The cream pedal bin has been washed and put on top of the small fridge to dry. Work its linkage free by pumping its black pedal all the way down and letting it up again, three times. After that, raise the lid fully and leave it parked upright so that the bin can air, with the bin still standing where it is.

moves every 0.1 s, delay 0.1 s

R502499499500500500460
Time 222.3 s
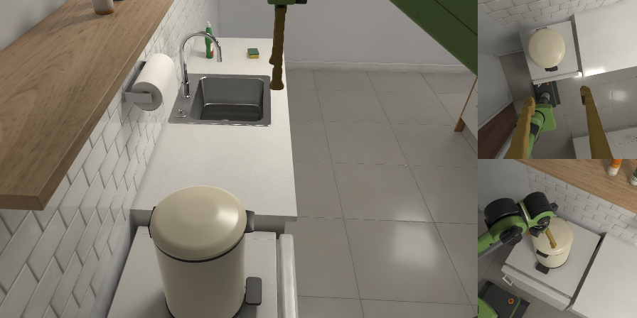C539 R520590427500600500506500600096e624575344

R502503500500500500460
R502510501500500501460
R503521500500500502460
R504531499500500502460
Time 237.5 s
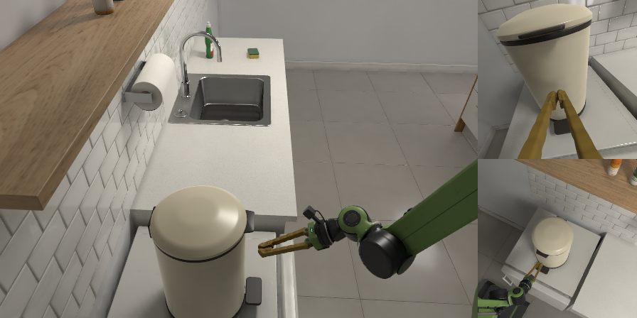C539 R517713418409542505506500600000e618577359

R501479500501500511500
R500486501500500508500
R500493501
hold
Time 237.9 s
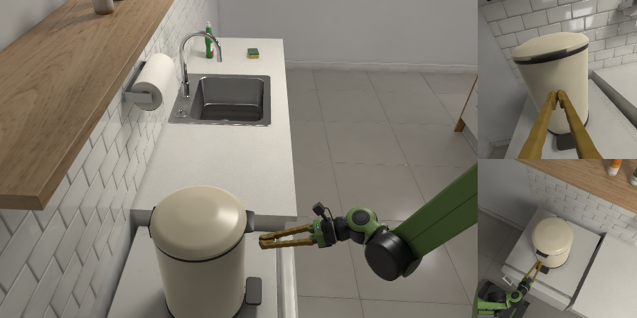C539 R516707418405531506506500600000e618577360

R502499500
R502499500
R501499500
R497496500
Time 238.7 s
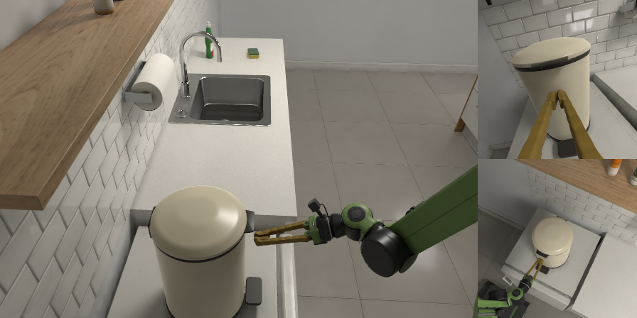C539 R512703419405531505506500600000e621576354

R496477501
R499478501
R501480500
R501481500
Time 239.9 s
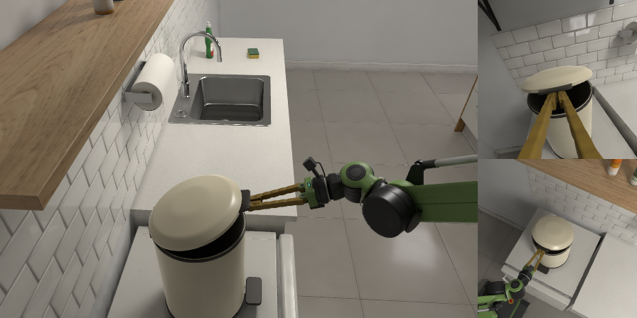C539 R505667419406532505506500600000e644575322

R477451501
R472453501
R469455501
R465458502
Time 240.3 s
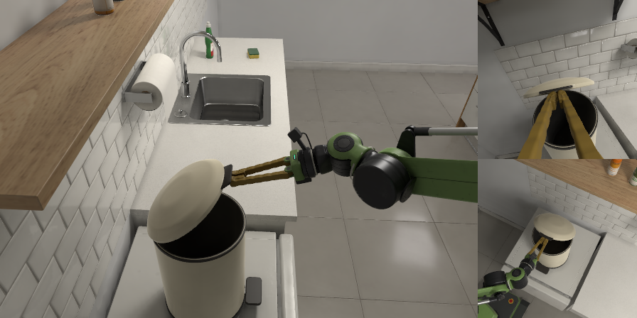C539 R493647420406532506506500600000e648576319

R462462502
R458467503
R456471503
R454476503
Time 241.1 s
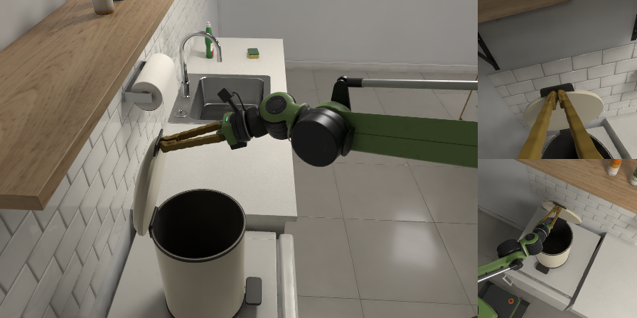C539 R456627421405532506506500600000e634574336

R476495502
R481497502
R484497502
R487498502
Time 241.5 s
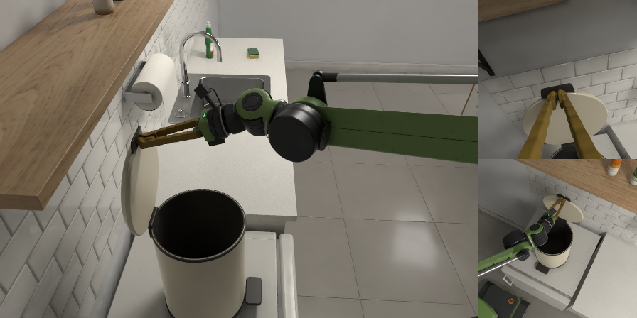C539 R446626422405531506506500600000e627574340

R490499501
R494499501
R496498501
hold
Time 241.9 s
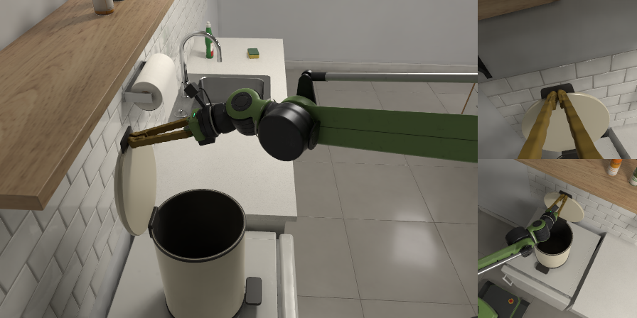C539 R442626422405531506506500600000e624574342

R501499501
R502499501
hold
R503498500500499500540
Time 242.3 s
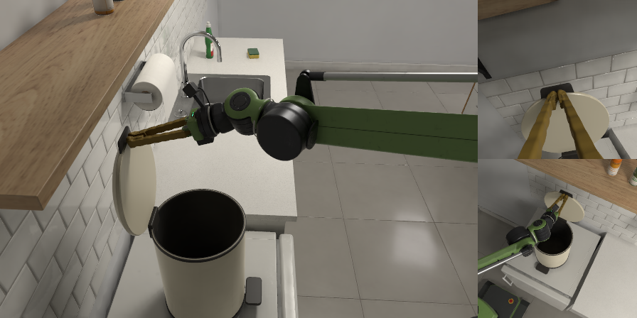C539 R442626423405531506506500600000e624574342

R508498500500499500540
R516499500500500500540
R530499498500500500540
R542499497500500500540
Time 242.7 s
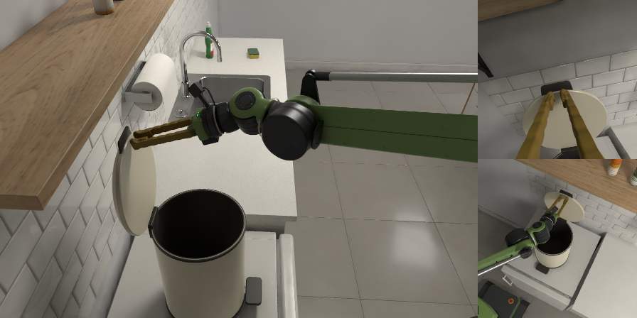C539 R448626422405531505505500600021e628574339

R553499498500500500540
R557499499500500500540
R559499498500500500540
R558499497500500500540
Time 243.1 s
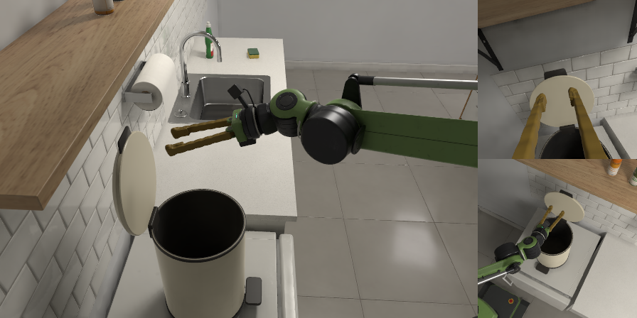C539 R473626421405531505505500600061e643575328

R554499497500500500539
R548500498
R535500500
R523500501
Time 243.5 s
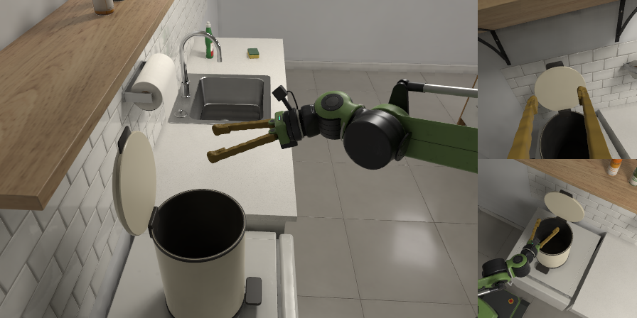C539 R490626420405531505505500600093e652577316

R511499501
R505499501
hold
hold
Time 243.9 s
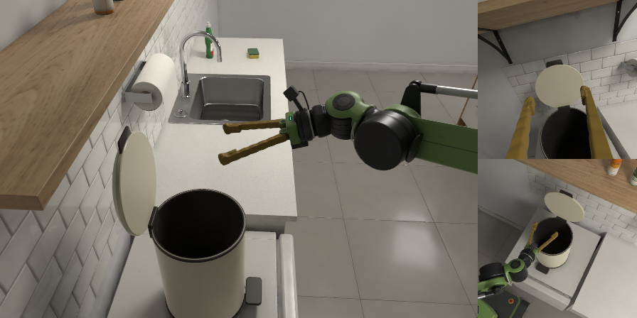C539 R492626420405531505505500600096e653578314

hold
hold
hold
R503499501
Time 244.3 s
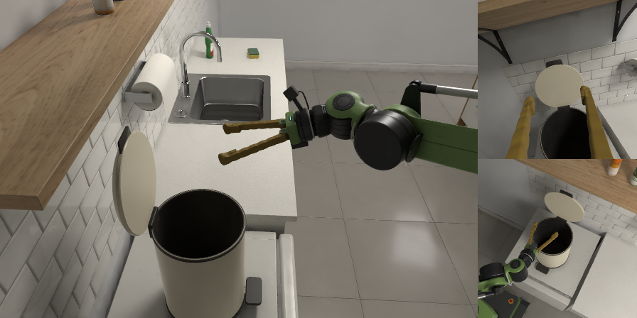C539 R492626420405531505505500600096e653578314

hold
hold
hold
hold
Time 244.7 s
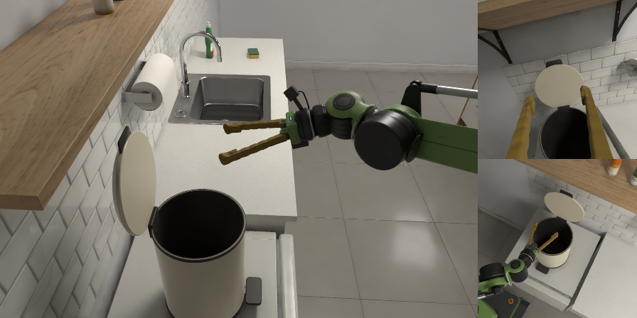C539 R492626420405531505505500600096e653578314

hold
hold
hold
hold
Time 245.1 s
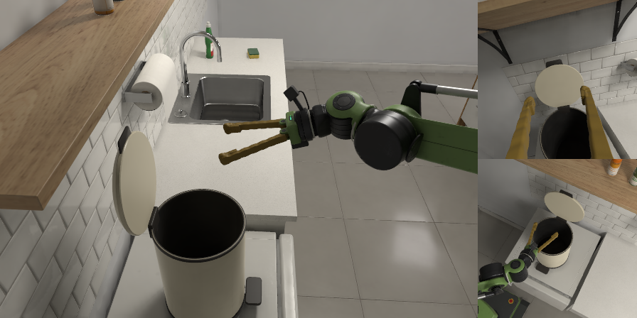C539 R492626420405531505505500600096e653578314

hold
hold
hold
hold
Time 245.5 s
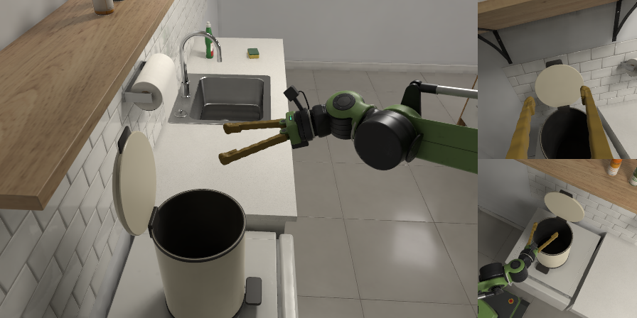C539 R492626420405531505505500600096e653578314

hold
hold
hold
hold
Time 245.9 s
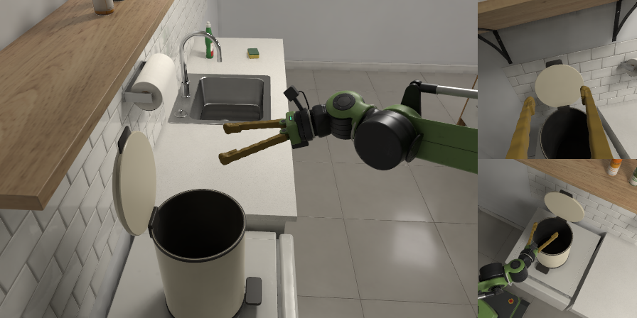C539 R492626420405531505505500600096e653578314

done
